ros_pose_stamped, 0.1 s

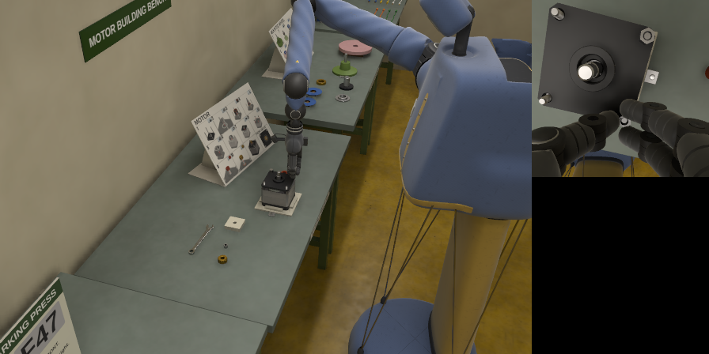R 558 -106 129, 0 0 -100, -1 -100 0, 0, tips 0 -12 177, 15 9 177, -15 9 178. Base. Camera 417 1676 1319, 11 -82 -56, -99 -14 0
pose: {position: {x: 0.5584, y: -0.1065, z: 0.1292}, orientation: {x: -1.000, y: 0.003, z: -0.002, w: 0.001}}
gripper: {position: 0.0000}
thumb: {thumb_x: 0.0000, thumb_y: -0.0123, thumb_z: 0.1770}
index: {index_x: 0.0152, index_y: 0.0087, index_z: 0.1774}
middle: {middle_x: -0.0152, middle_y: 0.0092, middle_z: 0.1779}
base: {forward: 0.0000, left: 0.0000, turn_left: 0.000}

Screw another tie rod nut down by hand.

pose: {position: {x: 0.5604, y: -0.1073, z: 0.1290}, orientation: {x: -0.977, y: 0.215, z: -0.002, w: 0.001}}
thumb: {thumb_x: 0.0000, thumb_y: -0.0085, thumb_z: 0.1754}
index: {index_x: 0.0152, index_y: 0.0075, index_z: 0.1768}
middle: {middle_x: -0.0152, middle_y: 0.0074, middle_z: 0.1771}
base: {forward: -0.0001, left: -0.0002, turn_left: 0.000}
